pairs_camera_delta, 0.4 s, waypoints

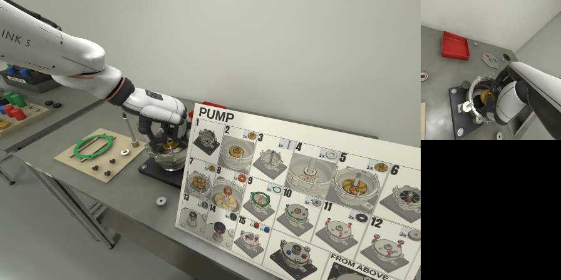R -115 9 569, 5 78 63, 94 -25 23, 6, tips 25 47 155, 25 84 156, 9 64 89, -15 61 80, -31 59 72. Camera 1321, -5 -77 -63

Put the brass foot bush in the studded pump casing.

position x=+0 y=+0 z=+0 grip=+1 thumb thumb_x=+0 thumb_y=-1 thumb_z=+0 index index_x=+0 index_y=+1 index_z=+0 middle middle_x=+0 middle_y=+1 middle_z=+0 ring ring_x=+0 ring_y=+0 ring_z=+0 little little_x=+1 little_y=+0 little_z=+0
